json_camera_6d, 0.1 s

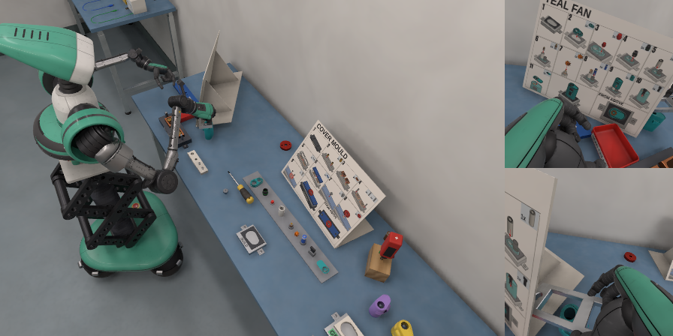R -216 -239 1611, -8 30 95, 98 -14 12, 35, tips 16 12 124, 14 79 125, 6 45 62, -10 43 56, -22 42 51. L -432 -424 1780, 36 93 -1, -89 34 -29, 30, tips 15 -16 124, 15 -78 125, 6 -43 74, -10 -40 66, -21 -39 60. Base. Camera 1237, 1 -63 -77
{"right": {"position": [-0.216, -0.239, 1.611], "rotation": [-0.170, -0.944, 0.282, 0.983, -0.140, 0.122], "gripper": 0.035, "thumb": [0.016, 0.012, 0.124], "index": [0.014, 0.079, 0.125], "middle": [0.006, 0.045, 0.062], "ring": [-0.010, 0.043, 0.056], "little": [-0.022, 0.042, 0.051]}, "left": {"position": [-0.432, -0.424, 1.780], "rotation": [0.272, -0.114, -0.956, -0.894, 0.339, -0.294], "gripper": 0.030, "thumb": [0.015, -0.016, 0.124], "index": [0.015, -0.078, 0.125], "middle": [0.006, -0.043, 0.074], "ring": [-0.010, -0.040, 0.066], "little": [-0.021, -0.039, 0.060]}, "base": [0.000, 0.000, 0.000]}

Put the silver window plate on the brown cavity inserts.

{"right": {"position": [-0.273, -0.250, 1.619], "rotation": [-0.325, -0.914, 0.243, 0.933, -0.269, 0.237], "gripper": 0.020, "thumb": [0.015, 0.032, 0.121], "index": [0.017, 0.057, 0.121], "middle": [0.006, 0.045, 0.062], "ring": [-0.010, 0.043, 0.055], "little": [-0.021, 0.042, 0.051]}, "left": {"position": [-0.433, -0.424, 1.779], "rotation": [0.271, -0.113, -0.956, -0.894, 0.340, -0.294], "gripper": 0.030, "thumb": [0.015, -0.016, 0.124], "index": [0.015, -0.078, 0.125], "middle": [0.006, -0.043, 0.074], "ring": [-0.010, -0.040, 0.066], "little": [-0.021, -0.039, 0.059]}, "base": [0.000, 0.000, 0.000]}
